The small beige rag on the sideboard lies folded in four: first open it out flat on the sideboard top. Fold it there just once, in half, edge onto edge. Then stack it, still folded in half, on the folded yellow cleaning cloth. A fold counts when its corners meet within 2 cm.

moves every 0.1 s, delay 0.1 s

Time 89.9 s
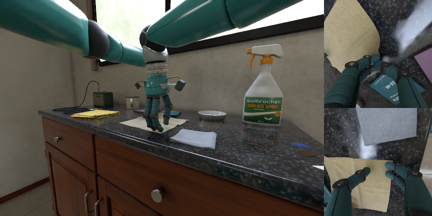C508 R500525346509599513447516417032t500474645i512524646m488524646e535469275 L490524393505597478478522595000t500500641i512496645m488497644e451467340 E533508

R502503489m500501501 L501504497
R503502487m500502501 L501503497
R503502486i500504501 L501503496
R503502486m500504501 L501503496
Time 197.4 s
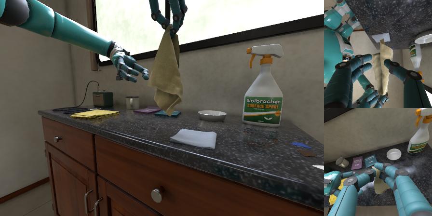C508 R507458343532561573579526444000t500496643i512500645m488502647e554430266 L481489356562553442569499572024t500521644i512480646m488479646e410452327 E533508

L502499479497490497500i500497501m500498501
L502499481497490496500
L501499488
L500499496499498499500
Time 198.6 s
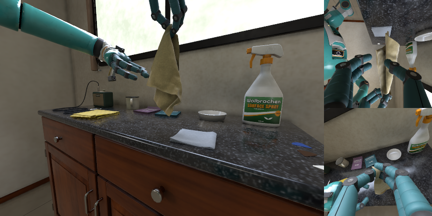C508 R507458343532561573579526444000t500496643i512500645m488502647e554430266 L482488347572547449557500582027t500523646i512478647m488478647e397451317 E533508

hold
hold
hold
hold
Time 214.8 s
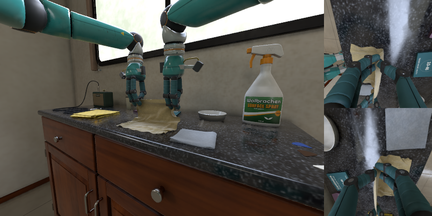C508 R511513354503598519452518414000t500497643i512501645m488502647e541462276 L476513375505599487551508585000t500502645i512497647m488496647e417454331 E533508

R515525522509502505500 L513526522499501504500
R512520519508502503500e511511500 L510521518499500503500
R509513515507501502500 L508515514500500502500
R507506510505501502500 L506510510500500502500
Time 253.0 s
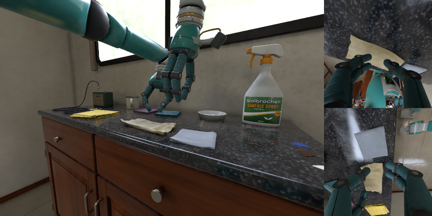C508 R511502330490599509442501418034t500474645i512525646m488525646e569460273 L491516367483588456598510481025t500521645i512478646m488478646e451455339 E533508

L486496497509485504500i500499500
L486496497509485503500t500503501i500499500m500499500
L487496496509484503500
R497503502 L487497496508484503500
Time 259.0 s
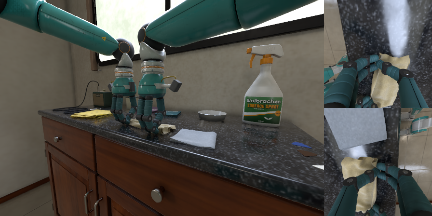C508 R494526336500600500443500418000t500496642i512505644m488505644e538469276 L468526359501600501557499582000t500503641i512494644m488494644e405449323 E533508

R502484503 L500485501i500516492
R503482504 L501482501m500517492
R503482505 L501482502
R502487503 L501487501t500483490
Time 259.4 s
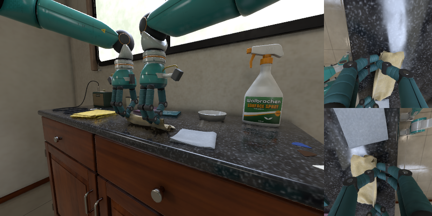C508 R495519338500600500443500418000t500496642i512505644m488505644e537466276 L468520359501600501557499582000t500503641i512494644m488494645e404448322 E533508

Li500517492
L500499500
Lm500517491
hold
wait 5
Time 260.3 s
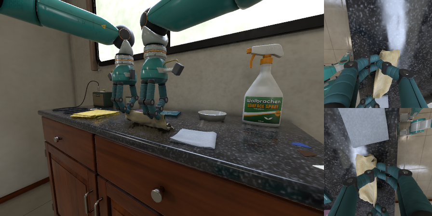C508 R495516338500600500443500418000t500496642i512505644m488505644e535464275 L468517359500600501557499582000t500503641i512495645m488494645e404447322 E533508

hold
hold
hold
hold
hold
hold
hold
Lt500482489
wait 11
R500490500 L499490499
R499480499500499500500 L498480497500499500500
R498475497 L496475495
R498476496500499499500 L495476493499499500500
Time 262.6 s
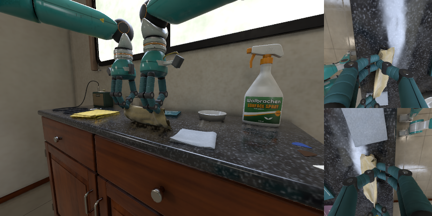C508 R495511338500600500443500418000t500496642i512505644m488505644e535462275 L468512359501600501557499582000t500503641i512495645m488494645e403447321 E533508

R498480496501498499500 L495479492499498500500
R498484496 L495484493
R499489496500499500500 L496489494499499500500
R499495497 L497495496499499501500
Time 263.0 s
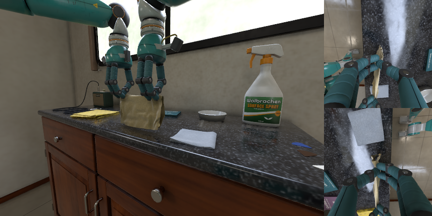C508 R494502336501600501445502416000t500496642i512505644m488505644e535457275 L465503356501600501555499583000t500503641i512495645m488494645e400446318 E533508

R499499499 L499498498
hold
L500500500
hold
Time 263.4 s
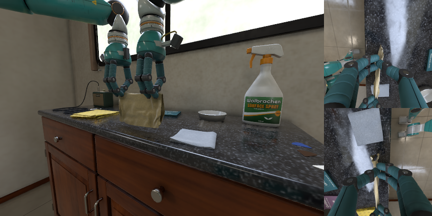C508 R494502335501600501445501416000t500496642i512505644m488505644e535456274 L465502355500600500554500584000t500503641i512495645m488494645e400446318 E533508

hold
hold
hold
hold
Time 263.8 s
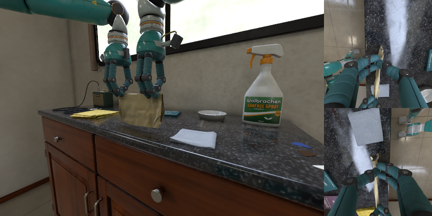C508 R494502335501600501445501416000t500496642i512505644m488505644e535456274 L465502355500600500554500584000t500503641i512495645m488494645e400446318 E533508

hold
hold
hold
hold
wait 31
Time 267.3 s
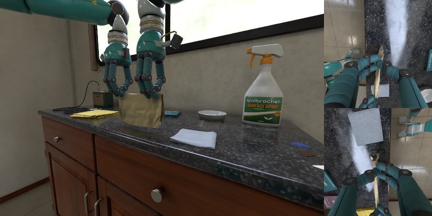C508 R494502335501600501445501416000t500496642i512505644m488505644e535456274 L465502355500600500554500584000t500504641i512495645m488494645e400446318 E533508

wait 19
R497499495 L497500495
R494499490 L493500490
R492501488 L492500489
R493503489 L493502490
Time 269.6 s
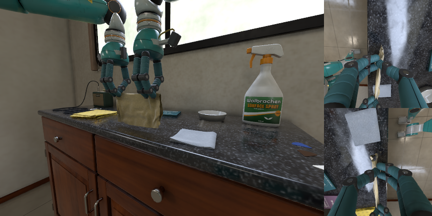C508 R492502333501600501445501416000t500496642i512505644m488505644e537456275 L463502352500600500554500584000t500504641i512495645m488494645e398447317 E533508

R496506494499500500500e504500500 L496506494499500500500
R500509499498500501500 L499510499498500501500
R503512504498500501500 L502513504496500502500
R505515507498500501500 L506515508495500503500e515493511
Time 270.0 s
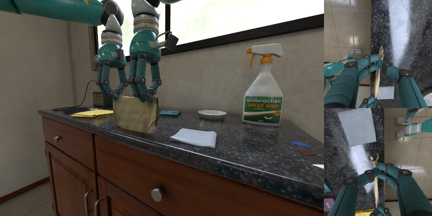C508 R491504331500600500445500416000t500496642i512505644m488505644e539457275 L462505350499600498554502584000t500504641i512495644m488494645e396448315 E533508

R507517511 L508517512494500504500
R509518514 L509517515495500504500
R511519517502500500500 L510520517494500504500
R512520518504500500500 L513520520494500504500
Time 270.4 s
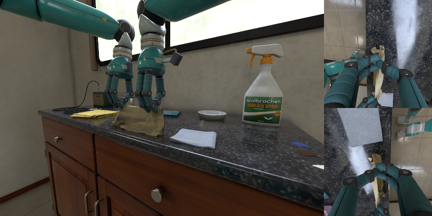C508 R494512336500600498445498416000t500496642i512505644m488505644e536461275 L465513355493599489554513583000t500504641i512495644m488494645e405445321 E533508

R513520519506500500500 L514520520495500504500
R513518519507500500500 L514518520495500503500
R512515518507500501500m500484492 L512516518496500503500
R510513515506500501500 L510513516497500502500
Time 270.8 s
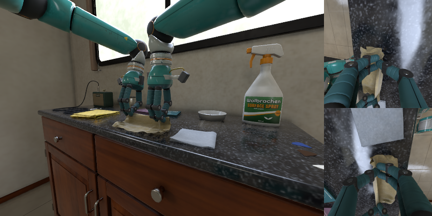C508 R500520344499600507445505416000t500496642i512505644m488505644e537466276 L471521364488597480553523582000t500504641i512495644m488494645e419446330 E533508

R508511512505500501500 L508510512498500502500
R506508509 L506508509498500501500
R503504505 L503505505
R500501502501500500500
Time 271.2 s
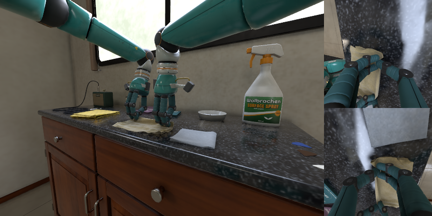C508 R503525349498599512445509417000t500496642i512505644m488505644e539469276 L474525369485596476552528581000t500504641i512495644m488494645e429449334 E533508

hold
hold
hold
hold
hold
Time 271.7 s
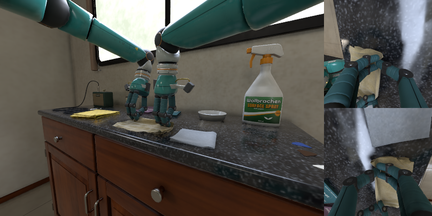C508 R503525349498599513445510417000t500496642i512505644m488505644e539469276 L474526369485596477552527581000t500504641i512495644m488494645e429449334 E533508

L500499501
hold
L500500500
Ri500485492
hold
R500499500t500516491i500487494m500486493 L500500501501500500500t500484491i500514493m500515492
R501498501499500500500t500507497i500494498m500493498 L501501501502500499500t500493497i500507497m500508497
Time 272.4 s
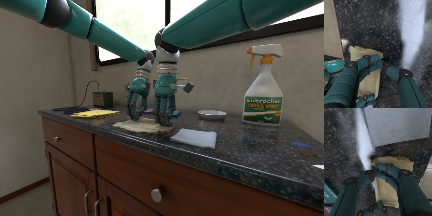C508 R503525349498599513445510417000t500496642i512505644m488505644e539469276 L474525369485596477552527581000t500504641i512495644m488494645e429449334 E533508

R502498502t500494502i500505501m500504501 L501501502504500498500t500506503i500495501m500496501
R502499502500500500500t500490503i500508502m500508502 L501500502506500496500t500511504i500492502m500493502
R502500503501500500500t500486504i500512502m500512502 L502499503507500495500t500515504i500489502m500489502
R502500504m500509501 L502499503507500495500t500510502m500492501
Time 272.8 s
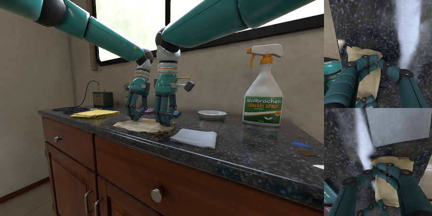C508 R504524350498599512445509417000t500492643i512508645m488508645e538469276 L474526370489598483553521582000t500508644i512491646m488491646e426449333 E533508

R502500504501500500500t500493501i500507501m500507501 L502500502507500495500t500507500i500493500m500493500
R502499503502500500500m500503500 L501500502507500496500t500503500
R503500503t500496500i500504500m500504500 L501499502506500497500t500504500i500495500m500495500
R503500502501500501500 L502499502504500497500
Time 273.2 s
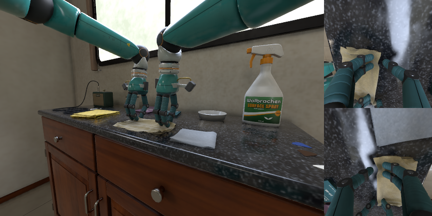C508 R505524352498599514445511417020t500481646i512518647m488518647e538469276 L475526371495600493554508584020t500520645i512482646m488482647e421448331 E533508

R501500502 L501500502503500498500i500498500
L500501501
R499501500m500501500 L500502500
L500502500
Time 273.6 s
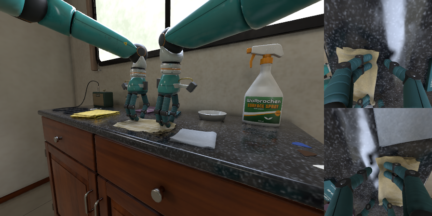C508 R505524353497599515445511417026t500478646i512521647m488521647e538469276 L476526372498600498554503584026t500522646i512479647m488479647e419448330 E533508

R501501500
hold
hold
hold
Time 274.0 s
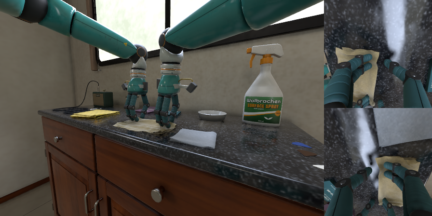C508 R505524352497599515445511417026t500478646i512521647m488521647e539469276 L476526372498600498554503584026t500522646i512479647m488479647e419448331 E533508

hold
hold
L501501500
hold
L500500500
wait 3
R500501501 L501501501
R501501502501500500500 L501501502
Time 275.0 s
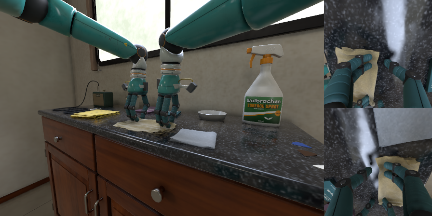C508 R505524352497599515445511417026t500478646i512521647m488521647e539469276 L476526372498600498554503584026t500522646i512479647m488479647e419448331 E533508

R501500503 L502500502
R503500503502500500500 L502500503
R502500503 L502500503
R502500502501500500500 L501500502
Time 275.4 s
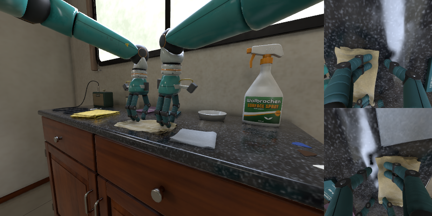C508 R506524354497599517445513417026t500478646i512521647m488521647e539469276 L477526373498600498554503584026t500522646i512479647m488479647e420448331 E533508

hold
hold
hold
R501500501 L501500501
R501499502 L501500502
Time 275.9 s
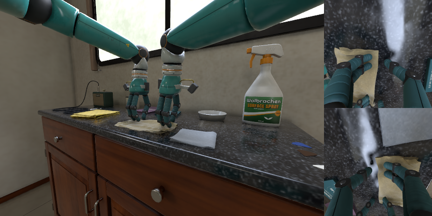C508 R506524354497598518445513417026t500478646i512521647m488521647e540469276 L477526373498600498554503584026t500522646i512479647m488479647e421448331 E533508

R501499502501500500500 L502500503
R502499503502500500500 L503500503
R504500504502500501500 L503500504
R502500504 L502499504
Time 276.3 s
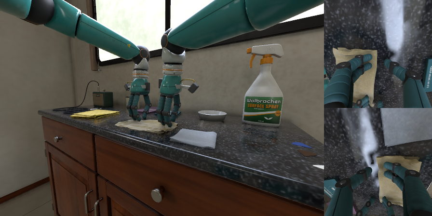C508 R507524355497598519445515418026t500478646i512521647m488521647e540469276 L478526375498600498554503584026t500522646i512479647m488479647e422448332 E533508

R501500502
L501500500
hold
hold
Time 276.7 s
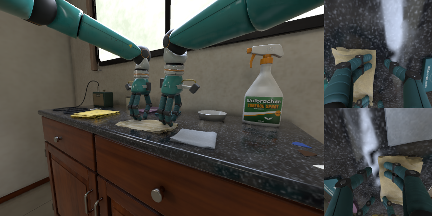C508 R508524356496598520445515418026t500478646i512521647m488521647e540469276 L478526376498600498554503584026t500522646i512479647m488479647e423449332 E533508

L499498497
L498496494e496495497
L498497491e494495496
L498500489e493497496
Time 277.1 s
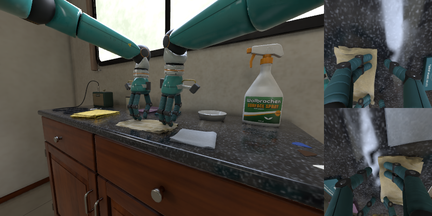C508 R508524356496598520445515418026t500478646i512521647m488521647e540469276 L478525374498600498554503584026t500522646i512479647m488479647e422448332 E533508

L498502491
L498502494
L499503497
hold
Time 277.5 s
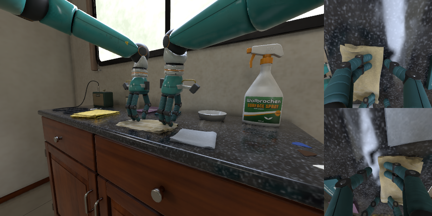C508 R508524356496598520445515418026t500478646i512521647m488521647e540469276 L477526371498600498554502584026t500522646i512479647m488479647e420447330 E533508

L501501501
L502501503
L502500504
L502500504
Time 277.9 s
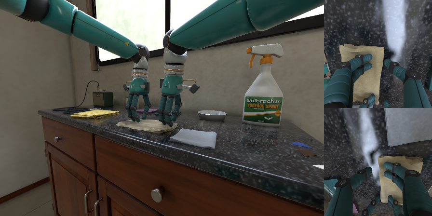C508 R508524356496598520445515418026t500478646i512521647m488521647e540469276 L478526371498600498554503584026t500522646i512479647m488479647e420447331 E533508

L503500504
L503500503
hold
L500500501
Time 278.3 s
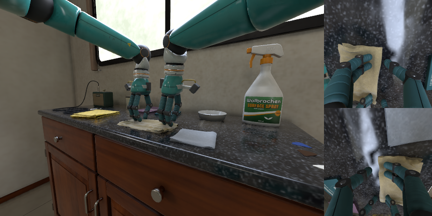C508 R508524356496598520445515418026t500478646i512521647m488521647e540469276 L479526372498600498554503584026t500522646i512479647m488479647e422447332 E533508

hold
hold
L500495500t500504500i500496500m500496500
L498490500499500499500t500511500i500489500m500490500
L490485499497500495500
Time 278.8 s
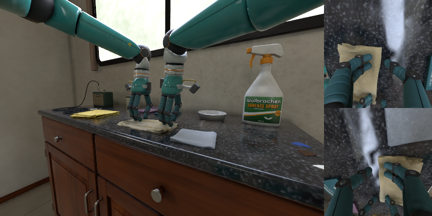C508 R508524356496598520445515418026t500478646i512521647m488521647e540469276 L479526373498600498554503584028t500523646i512478647m488478647e422447332 E533508

L480483499495500491500
L473487498493500488500
L472493497492500486500
L471498497492500486500
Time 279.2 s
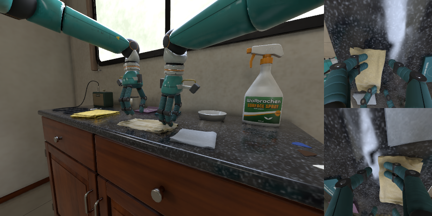C508 R508524356496598520445515418026t500478646i512521647m488521647e540469276 L472519372510599491555502584047t500533646i512468647m488469647e412448327 E533508

L471502498492500486500
L473506498493500487500
L477509498494500489500
L482508498495500492500
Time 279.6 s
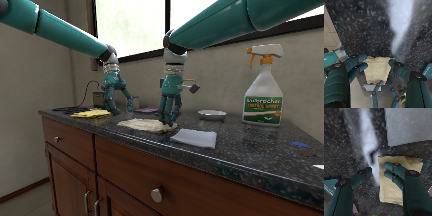C508 R508524356496598520445515418026t500478646i512521647m488521647e540469276 L460520370530593480555500584047t500533646i512468647m488469647e402450321 E533508

L487506499496500494500
L493504500
hold
hold
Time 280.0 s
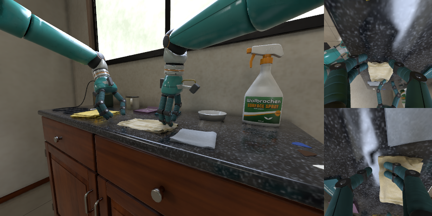C508 R508524356496598520445515418026t500478646i512521647m488521647e540469276 L454522370539588474555500584047t500533646i512468647m488469647e400452320 E533508

hold
R500496500 L502497499498493504500t500497500i500502500m500502500
R500491500 L503494499497487507500t500494499i500505499m500505499
R501484498 L504492499498485509500t500497500i500502500m500503500
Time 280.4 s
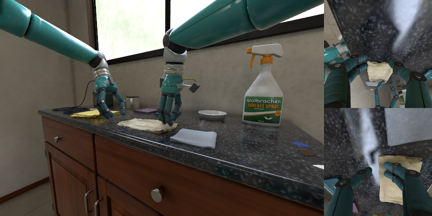C508 R508523356496598520445515418026t500478646i512521647m488521647e540469276 L455522370537589475549504587045t500532646i512469647m488470647e400452320 E533508

R501478496 L504493499498484509500t500501500m500499500
R502472491501500501500e523483501 L505493499497484509500m500498500
R502470486501500502500e532482499 L504493498497484508500i500499500
R504470481500500503500e533483498 L505493498498484508500
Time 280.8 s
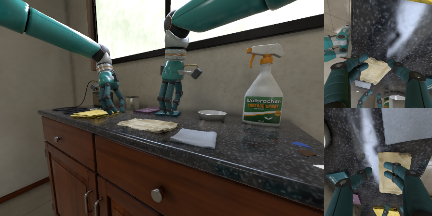C508 R508512353496598521445516418026t500478646i512521647m488521647e546464276 L456518369530593480525512596043t500531645i512470647m488470647e399451319 E533508

R503472478500499504500 L505494498499484508500
R504476475500499504500 L506495498499484508500
R506479472499500504500 L506495499499483508500
R507481470499500504500 L507495499499483507500
